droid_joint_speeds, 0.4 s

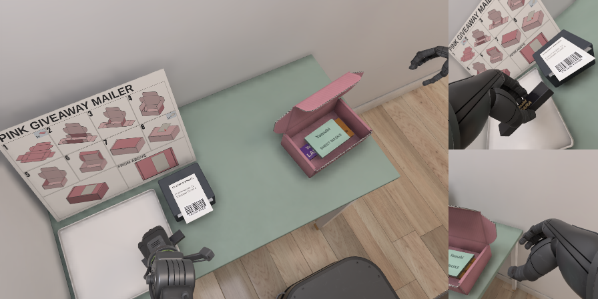R joints 62 75 -72 94 115 -32 7, 555 -310 972, 4 62 -78, 100 5 8, 42, tips 13 12 105, 18 67 105, 3 67 105, -10 67 102, -23 69 92. L joints 94 94 -113 108 61 -40 37, 450 477 907, 0 1 -100, -99 -15 0, 15, tips 14 -24 105, 18 -51 105, 4 -51 105, -10 -49 102, -23 -47 92. Torso joints 728. Base. Camera 270 408 1738, 37 -18 -91, -44 -90 0

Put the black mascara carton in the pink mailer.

[0.00, 0.00, 0.00, 0.00, 0.00, 0.00, 0.00, 0.48, 0.000, 0.000, 0.000, 0.000, 0.000, 0.000, 0.000, 0.000, 0.000, 0.000, 0.000, 0.000, 0.000, 0.000, 0.000, -0.14, -0.41, 0.08, 0.46, -0.59, -0.45, 1.01, 1.00, 0.000, 0.000, 0.000, 0.000, 0.000, 0.000, 0.000, 0.000, 0.000, 0.000, 0.000, 0.000, 0.000, 0.000, 0.000, 0.000, 0.000, 0.000, 0.000]
